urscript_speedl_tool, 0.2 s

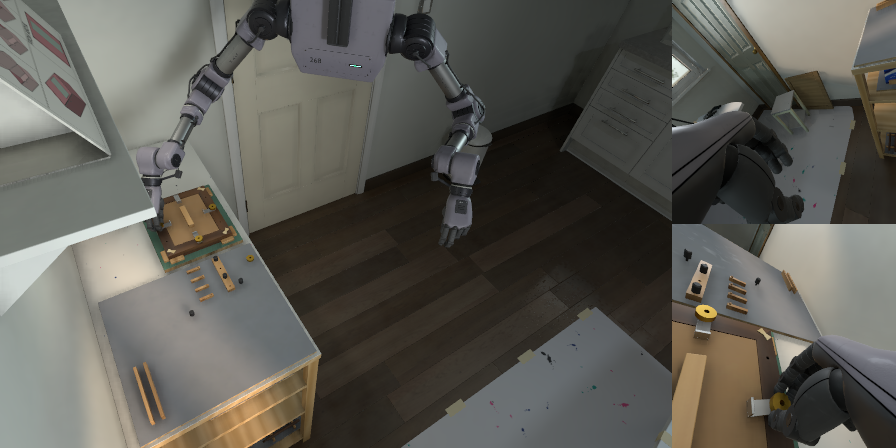R -512 1085 956, 0 100 -3, -3 -3 -100, 15, tips 15 32 124, 22 63 125, 5 61 125, -12 43 56, -28 40 51. L 404 940 840, -1 100 0, 14 1 99, 34, tips 15 -23 124, 23 -71 125, 5 -71 125, -11 -40 66, -27 -38 60. Base. Camera 1142, 6 73 68, 100 -8 0

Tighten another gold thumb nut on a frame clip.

speedl(in_tool([0.005, 0.003, -0.001, 0.00, 0.00, 0.32]), a=5) # right
rq_move(254) # right
set_thumb([0.000, 0.000, 0.000]) # right
set_index([0.000, 0.000, 0.000]) # right
set_middle([0.000, 0.000, 0.000]) # right
set_ring([0.000, 0.000, 0.000]) # right
set_little([0.000, 0.000, 0.000]) # right
speedl(in_tool([0.000, 0.000, 0.000, 0.00, 0.00, 0.00]), a=5) # left
rq_move(165) # left
set_thumb([0.000, 0.000, 0.000]) # left
set_index([0.000, 0.000, 0.000]) # left
set_middle([0.000, 0.000, 0.000]) # left
set_ring([0.000, 0.000, 0.000]) # left
set_little([0.000, 0.000, 0.000]) # left
set_base([0.000, 0.000, 0.00])
